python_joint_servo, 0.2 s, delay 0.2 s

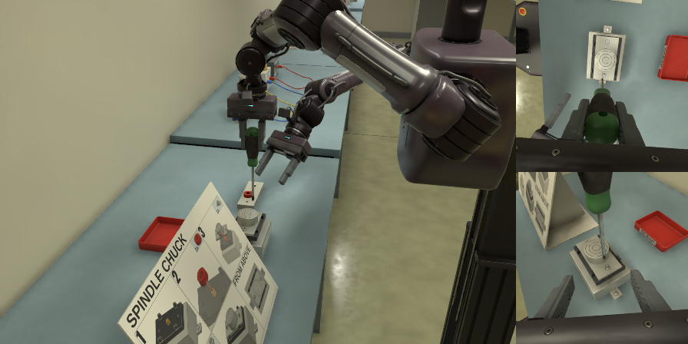R joints 41 72 -63 126 -31 -4 -116, 443 -99 165, 37 70 -61, 88 -47 0, 70. L joints 124 1 -116 85 -68 36 84, 479 -39 276, 0 0 -100, 100 1 0, 31. Torso joints 781. Base. Camera 240 1005 741, 19 -87 -45, -98 -21 0
right.servo_j([0.714, 1.265, -1.094, 2.197, -0.538, -0.064, -2.029])
right.gripper.move(0.070)
left.servo_j([2.162, 0.017, -2.016, 1.490, -1.191, 0.622, 1.465])
left.gripper.move(0.031)
torso.move(0.781)
base.move(0.000, 0.000, 0.000)

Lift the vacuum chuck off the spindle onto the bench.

left.servo_j([2.296, 0.044, -2.168, 1.599, -0.992, 0.701, 0.628])
left.gripper.move(0.000)
